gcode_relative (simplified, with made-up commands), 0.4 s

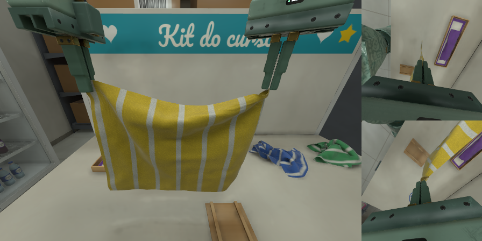R 478 -164 1195, 1 0 -100, 58 82 1, 2. L 480 173 1190, 0 0 -100, 100 1 0, 2. Base. Head 0 24. Camera 246 0 1222, 91 0 -41, 0 -100 0

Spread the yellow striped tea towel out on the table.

T1 G91 G1 X0.6 Y-1.1 Z-1.6 A0.0 B0.4 C-14.2 S0.0
T2 G91 G1 X0.3 Y0.4 Z-2.4 A0.0 B0.0 C0.0 S0.0
